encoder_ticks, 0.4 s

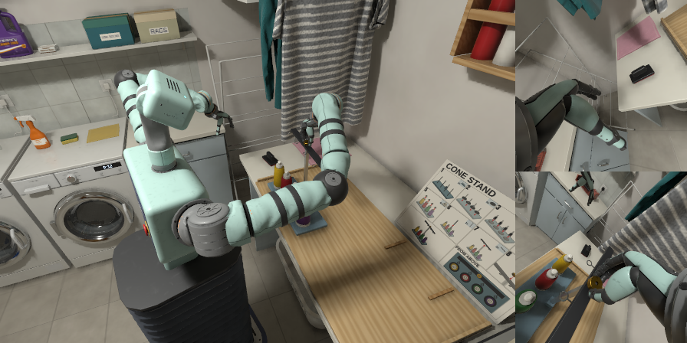R joints 92 35 -52 74 124 -90 9, 533 15 319, 0 -1 -100, 26 97 -1, 19, tips 12 23 104, 20 54 105, 5 54 105. L joints 28 127 -37 129 88 -47 79, 382 442 227, 0 0 -100, -94 -34 1, 81, tips 13 10 103, 18 -89 104, 3 -90 105. Torso joints 298. Base. Camera -52 -672 861, 38 70 -60, 86 -51 -6
3089,2442,1456,2886,3459,1022,2155,19,12,23,104,20,54,105,5,54,105,2368,3491,1625,3511,3053,1518,2943,81,13,10,103,18,-89,104,3,-90,105,298,0,0,2048

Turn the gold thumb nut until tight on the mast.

3213,2502,1259,3066,3203,1069,2900,3,15,36,101,19,47,103,5,48,102,2367,3489,1625,3509,3052,1517,2942,81,13,10,103,18,-89,104,3,-89,105,299,0,0,2048
